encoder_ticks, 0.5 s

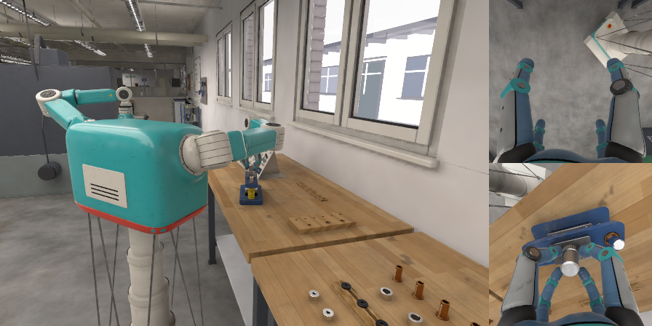R joints 86 30 -68 60 -91 95 -102, 563 -126 153, -4 1 -100, 85 -52 -4, 37, tips 0 -25 123, 26 0 123, 0 25 123, -25 0 123. L joints 67 109 -45 129 -62 95 -48, 291 402 277, 0 0 -100, 0 -100 0, 126, tips 0 73 123, 73 0 123, 0 -73 123, -73 0 123. Torso joints 497. Base. Camera -608 -738 529, 84 47 -26, 49 -87 1
3027,2384,1275,2733,1014,3125,893,37,0,-25,123,26,0,123,0,25,123,-25,0,123,2808,3289,1539,3513,1337,3127,1500,126,0,73,123,73,0,123,0,-73,123,-73,0,123,497,0,0,2048

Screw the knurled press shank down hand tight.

3030,2383,1271,2731,1016,3125,207,38,0,-25,123,26,0,124,0,26,123,-25,0,122,2810,3288,1540,3512,1338,3130,1501,126,0,73,123,73,0,123,0,-73,123,-73,0,123,497,0,0,2048
